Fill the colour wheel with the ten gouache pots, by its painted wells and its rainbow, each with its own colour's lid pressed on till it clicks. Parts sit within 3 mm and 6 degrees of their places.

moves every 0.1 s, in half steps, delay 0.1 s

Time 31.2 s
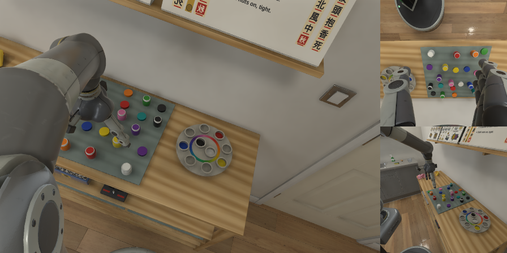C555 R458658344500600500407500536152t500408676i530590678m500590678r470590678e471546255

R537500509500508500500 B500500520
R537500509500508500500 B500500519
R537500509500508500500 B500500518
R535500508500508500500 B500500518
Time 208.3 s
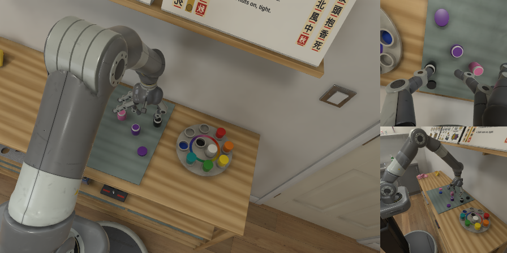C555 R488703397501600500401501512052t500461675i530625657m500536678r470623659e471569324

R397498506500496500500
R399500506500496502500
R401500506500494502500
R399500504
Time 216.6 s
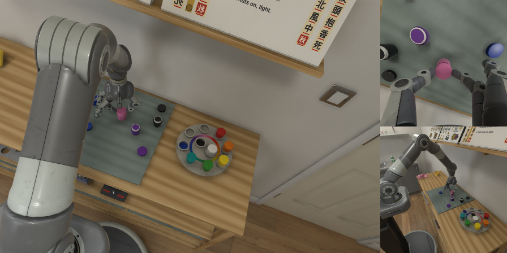C555 R462712405501600500401501488037t500469676i530597676m500529678r470595676e462575333

R500506500
R500506500
R500506500
R500504500
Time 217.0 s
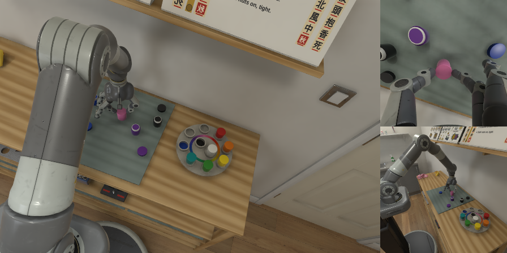C555 R462714405501600500401501488037t500469676i530597676m500529677r470595676e462576333

R500504500
R500506500
hold
hold
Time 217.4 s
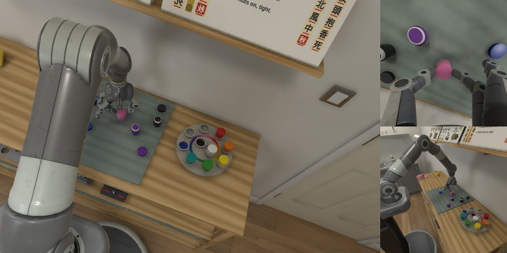C555 R462714405501600500401501488037t500469676i530597676m500529677r470595676e462577334

Rt500508498i500501499m500489498r500501499
R500506500t500515495i500503498m500478493r500505498
Rt500523491i500502498m500466487r500504498
R500508498t500524491i500499500m500465486r500501500
R498510498i500497501r500497501
R498512498m500464486
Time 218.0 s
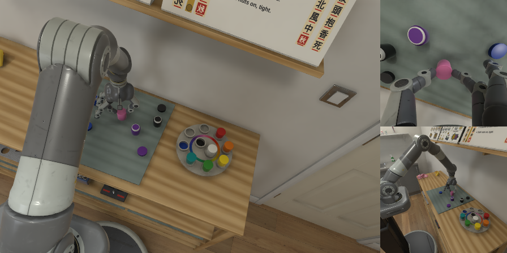C555 R462714405501600500401501487035t500471675i530598674m500529677r470599674e462577334

R498514498i500497501r500497501
R498516498
hold
R498516498
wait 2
R498512498
R498508498
R498506498
R498504498
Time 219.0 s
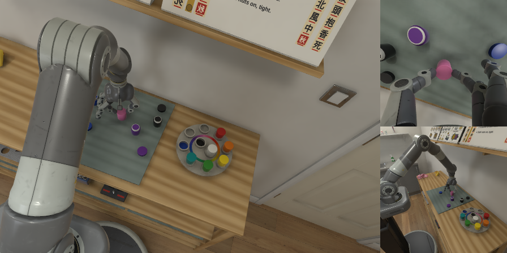C555 R462715405501600500401501488035t500471675i530595676m500529677r470595675e462577334

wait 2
Rt500512497m500481495
Rt500501500m500499500
Rt500498500m500501500
Rt500498500m500502500
Rt500497500m500503500
Rt500497500i500502499m500503500r500502499
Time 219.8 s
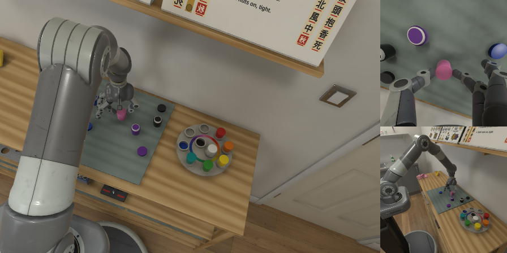C555 R462715405501600500401501488040t500468675i530595676m500531678r470595675e462577334

R500500500
Ri500507497r500507497
Rt500498500i500514493m500501500r500517491
R500502500i500521488r500520488
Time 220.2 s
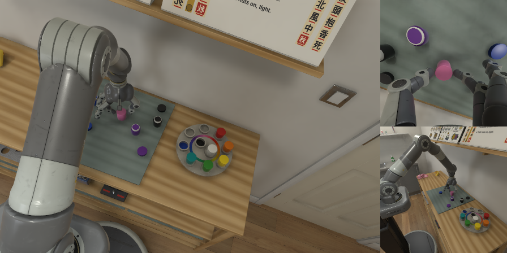C555 R462715405501600500401501488045t500465675i530599674m500534678r470600674e462577334

R500504500i500519487r500518488
Ri500514490r500512491
R500502500i500508493r500508494
Ri500505496r500505496
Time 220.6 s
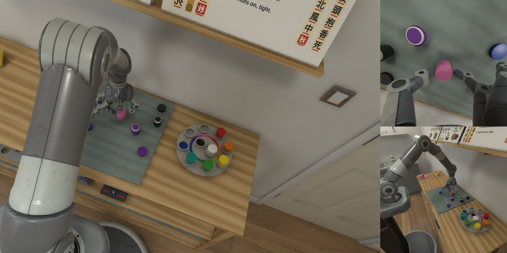C555 R462716405501600500401501488047t500464675i530622660m500534678r470621660e462577334

hold
Ri500504496
Ri500503497
Rt500504500i500502498m500495500
Ri500502498
Rm500495500
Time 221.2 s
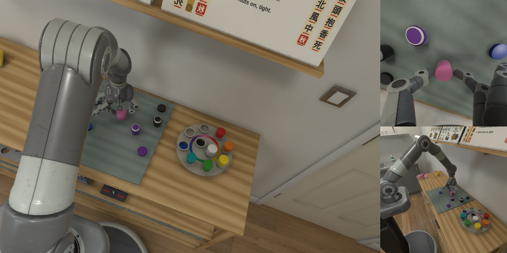C555 R462716405501600500401501488046t500464675i530622659m500533678r470625657e462577334

Rt500504500m500495500
Rt500499501m500499500
Rt500504499i500502499m500492498r500499501
Rt500509498i500498502m500484495r500495504
Rt500513496i500493505m500480493r500491508
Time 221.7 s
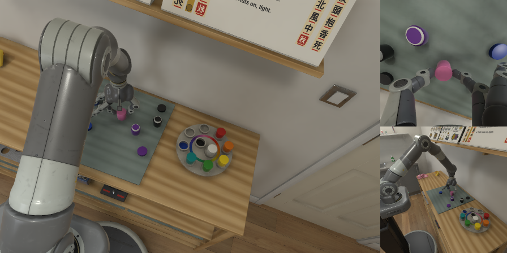C555 R462716405501600500401501488039t500467676i530622660m500529678r470625657e462577334

Rt500513496i500492506
Rt500515496i500492506m500481494r500492506
Ri500492505r500492506
Rt500514496i500492505r500492506
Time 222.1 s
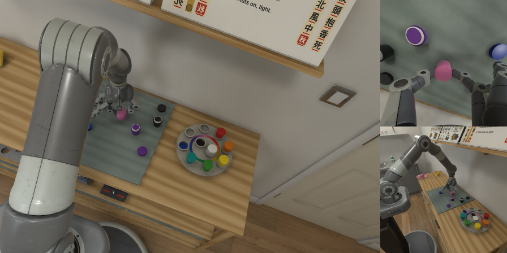C555 R462716405501600500401501488035t500468675i530614665m500527677r470615665e462577334

Ri500492505r500492505
Ri500492505r500496502
R500498500i500492505
R500496500i500492504r500496502
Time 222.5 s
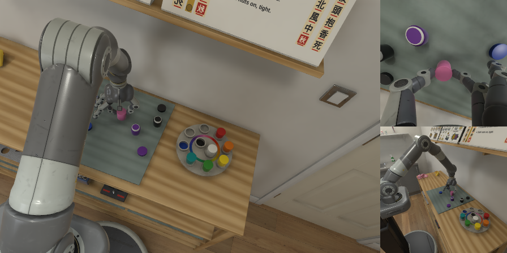C555 R462716405501600500401501488035t500469675i530605671m500527678r470606671e462577334

R500492500r500494503
R500488500
R500486500i500497501r500495503
R500482500r500495502
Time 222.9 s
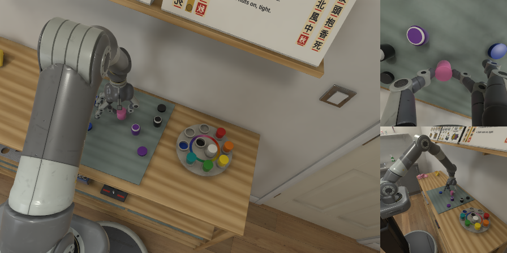C555 R462714405501600500401501488035t500469675i530597675m500527678r470601673e462577334

R502478500
R502476500
R500478500r500498501
R498478500
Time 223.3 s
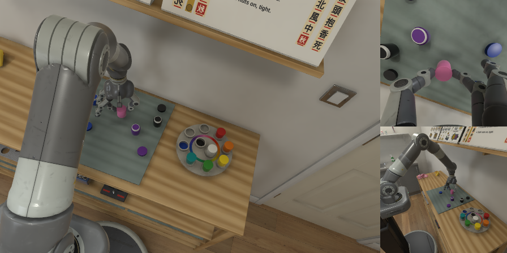C555 R462710405501600500401501488035t500469675i530595676m500527678r470596676e462574332

R500478500e491488491
R500482500
R500486500
R500488500
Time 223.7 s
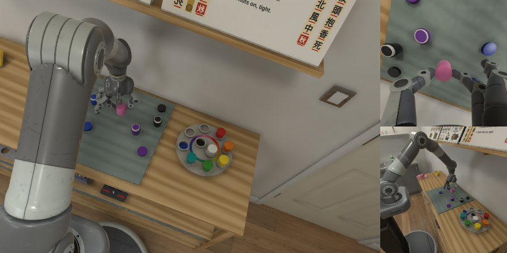C555 R462705405501600500401501488035t500469675i530595676m500527678r470595676e461572330

R500492500
R500496500
hold
hold
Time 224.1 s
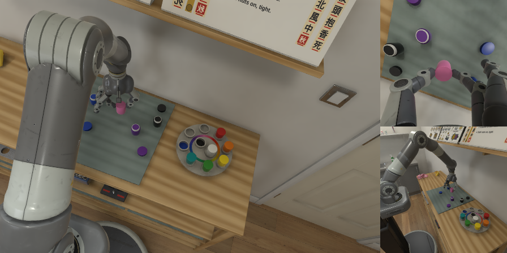C555 R462704405501600500401501488035t500469675i530595676m500527678r470595676e461571329

R506494499
R512492497
R523488497500498500500
R534486498
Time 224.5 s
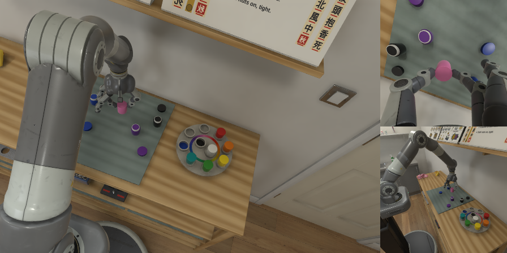C555 R464703405501600500401501487035t500469675i530595676m500527678r470595676e461571329

R547488498
R559492497500498500500
R573496497500496500500
R583500494500494500500
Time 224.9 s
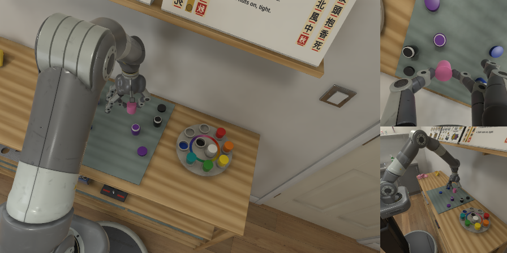C555 R475700404501600500401501485035t500469675i530595676m500527678r470595676e466570327

R586502492500494500500
R587500495500496500500
R589498495500496500500
R589498495500494500500
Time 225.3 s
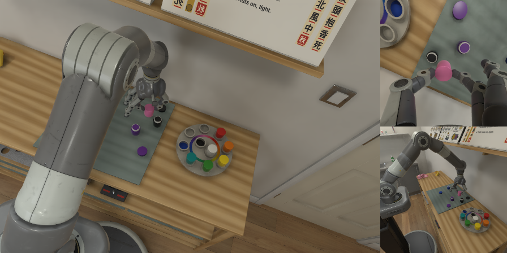C555 R495700403500600500402500482035t500469675i530595676m500527678r470595676e475572326

R587498495500494498500
R587500495500496498500
R587500495500496500500
R589502495500494500500
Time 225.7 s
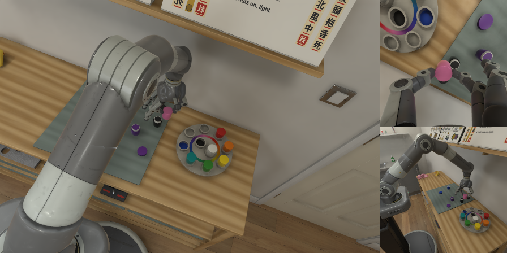C555 R514700402501600500403501477035t500469675i530595676m500527678r470595676e485576325

R589500495502494498500
R588500493502496500500
R587498495500496500500
R587500495500496498500e534534504
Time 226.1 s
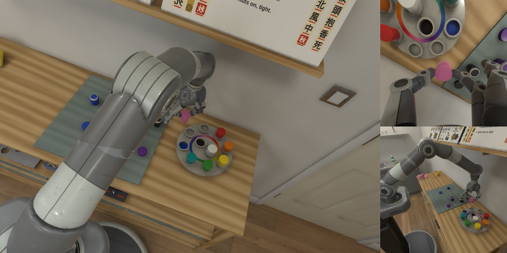C555 R534700401500600500404500473035t500469675i530595676m500527678r470595676e494581324

R587500495500496498500
R585500494500496500500
R571510495
R551522494
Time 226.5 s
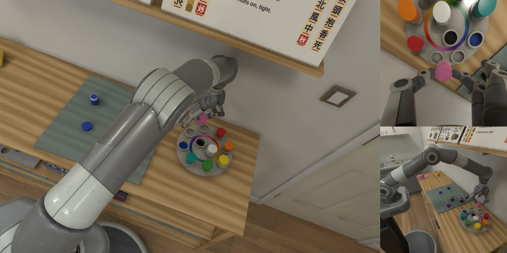C555 R553701400500600500404500470035t500469675i530595676m500527678r470595677e503590324

R526530499
R508532499
R500528500
R500516500
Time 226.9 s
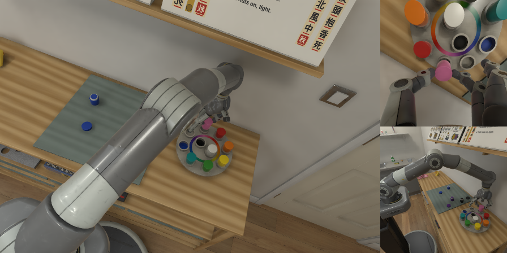C555 R558707399500600500404500470035t500469675i530595676m500527678r470595677e507597325

R498506500
R498502500
hold
hold
hold
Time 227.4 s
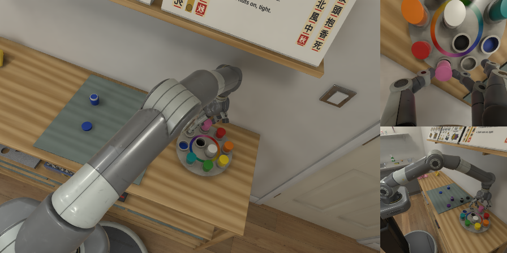C555 R558709399500600500404500470035t500469675i530595676m500527678r470595677e507598326

R498500500500500496500
R494502499501500494500
R494502499
R498504500498500498500
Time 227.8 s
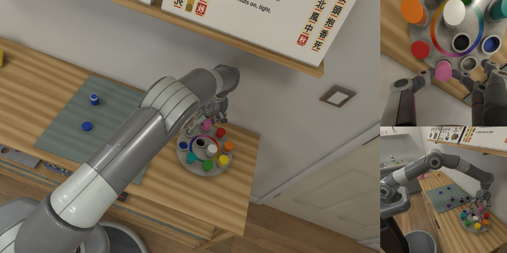C555 R557710399503600500405503470035t500469675i530595676m500527678r470595677e506596326

R500506500
R500506500
R500506498
R500508498
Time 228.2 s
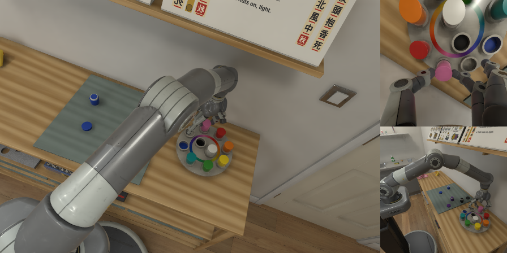C555 R557711399504600500405503470035t500469675i530595676m500527678r470595677e506597326

R500510500
R500508500
R500508500
R500508500
